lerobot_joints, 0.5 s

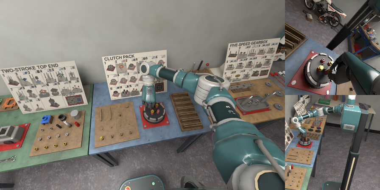R joints 66 28 -85 62 99 -102 -136, 503 -142 904, 0 -1 -100, -99 16 0, 2, tips 14 35 124, 16 58 125, 7 44 74, -10 41 66, -21 39 59. Torso joints 814. Base. Head -11 53. Camera 128 -17 1527, 59 -11 -80, -19 -98 0
{"j1.pos": 66.0, "j2.pos": 27.7, "j3.pos": -84.8, "j4.pos": 62.4, "j5.pos": 98.9, "j6.pos": -101.7, "j7.pos": -135.7, "grip.pos": 2, "thumb_x.pos": 14.4, "thumb_y.pos": 34.5, "thumb_z.pos": 124.4, "index_x.pos": 16.0, "index_y.pos": 58.3, "index_z.pos": 125.1, "middle_x.pos": 6.7, "middle_y.pos": 44.0, "middle_z.pos": 73.8, "ring_x.pos": -9.5, "ring_y.pos": 40.6, "ring_z.pos": 65.6, "little_x.pos": -21.4, "little_y.pos": 39.2, "little_z.pos": 59.3, "t1.pos": 814.1, "forward.pos": 0.0, "left.pos": 0.0, "turn_left.pos": 0.0, "pan.pos": -11.0, "tilt.pos": 53.0}

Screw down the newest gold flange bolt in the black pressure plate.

{"j1.pos": 58.2, "j2.pos": 44.0, "j3.pos": -76.3, "j4.pos": 78.1, "j5.pos": 107.1, "j6.pos": -71.1, "j7.pos": -87.5, "grip.pos": 0, "thumb_x.pos": 16.4, "thumb_y.pos": 46.3, "thumb_z.pos": 120.8, "index_x.pos": 17.9, "index_y.pos": 48.4, "index_z.pos": 121.7, "middle_x.pos": 6.7, "middle_y.pos": 44.1, "middle_z.pos": 68.6, "ring_x.pos": -10.0, "ring_y.pos": 40.6, "ring_z.pos": 59.9, "little_x.pos": -20.6, "little_y.pos": 39.7, "little_z.pos": 54.9, "t1.pos": 813.0, "forward.pos": 0.0, "left.pos": -0.1, "turn_left.pos": 0.0, "pan.pos": -11.1, "tilt.pos": 52.9}
